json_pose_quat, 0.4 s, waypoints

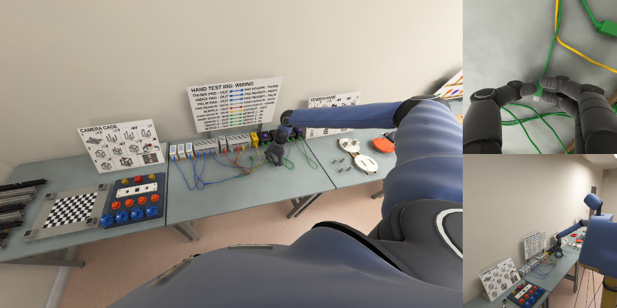R 667 -422 15, 0 1 -100, 94 34 0, 5, tips 0 -17 160, 15 8 159, -15 13 160. Base. Head -12 52. Camera 130 -24 883, 60 -12 -79, -21 -98 0
{"arm": {"position": [0.667, -0.422, 0.015], "rotation": [0.000, -0.574, -0.819, -0.003], "gripper": 0.005, "thumb": [0.000, -0.017, 0.160], "index": [0.015, 0.008, 0.159], "middle": [-0.015, 0.013, 0.160]}, "base": [0.000, 0.000, 0.000], "head": [-0.208, 0.907]}

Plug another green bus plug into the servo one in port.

{"arm": {"position": [0.667, -0.422, 0.011], "gripper": 0.000, "thumb": [0.000, -0.015, 0.159], "middle": [-0.015, 0.009, 0.159]}}
